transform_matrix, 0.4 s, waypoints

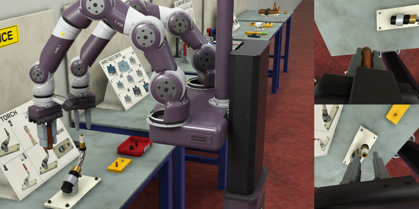R 453 28 1034, 1 0 -100, -76 -65 0, 30. L 424 292 1082, 0 0 -100, -30 -95 0, 25. Base. Camera -404 1474 1668, 34 -88 -32, -93 -36 -1
right matrix: 0.649 -0.761 0.005 0.453 -0.761 -0.649 -0.003 0.028 0.005 -0.002 -1.000 1.034; gripper: 0.030
left matrix: 0.953 -0.302 0.002 0.424 -0.302 -0.953 -0.002 0.292 0.002 0.001 -1.000 1.082; gripper: 0.025
base: 0.000 0.000 0.000

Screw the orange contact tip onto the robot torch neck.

right matrix: 0.649 -0.761 0.001 0.431 -0.761 -0.649 -0.004 -0.034 0.003 0.002 -1.000 1.040
left matrix: 0.953 -0.302 0.002 0.424 -0.302 -0.953 0.001 0.292 0.002 -0.002 -1.000 1.083; gripper: 0.000
